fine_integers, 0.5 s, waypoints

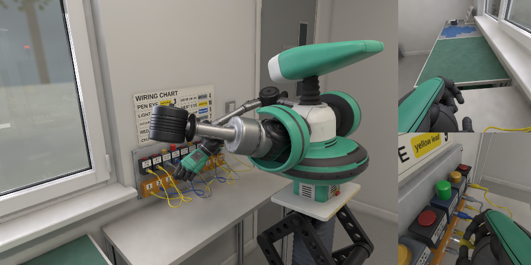R 565 -5 197, 46 16 -88, 4 -99 -16, 3, tips 17 34 106, 19 58 108, 6 45 63, -10 43 56, -22 42 51. L 354 315 249, 51 14 -85, 27 -96 0, 14, tips 17 -26 106, 18 -68 108, 7 -44 75, -10 -40 66, -22 -39 59. Base. Camera -371 810 666, 74 -61 -27, -65 -76 -5
56468,-514,19671,-28937,36,-7038,261,1732,3382,10632,1857,5752,10810,627,4532,6255,-998,4277,5588,-2179,4169,5114,35415,31459,24928,-29218,-4037,-8396,1424,1739,-2644,10630,1752,-6766,10779,650,-4368,7462,-1010,-4002,6578,-2151,-3854,5924,0,0,0

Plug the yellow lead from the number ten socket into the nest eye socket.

56443,-518,19719,-28937,41,-7035,0,1772,3711,10484,1936,5337,10602,627,4453,6340,-1017,4319,5629,-2143,4171,5125,35485,31483,24918,-29337,-3874,-8474,1408,1733,-2676,10631,1754,-6772,10776,649,-4369,7472,-1014,-4001,6591,-2100,-3871,5895,-3,-76,-6
